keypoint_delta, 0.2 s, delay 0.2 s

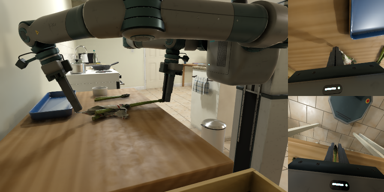R 100 209 776, -13 99 -4, 39 1 -92, 17. L -235 178 566, 33 94 10, -30 0 95, 2. Base. Camera 235, 0 24 97, 100 2 0

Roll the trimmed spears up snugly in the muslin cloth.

R498480507502500497498500505 L500500500499500504501500496
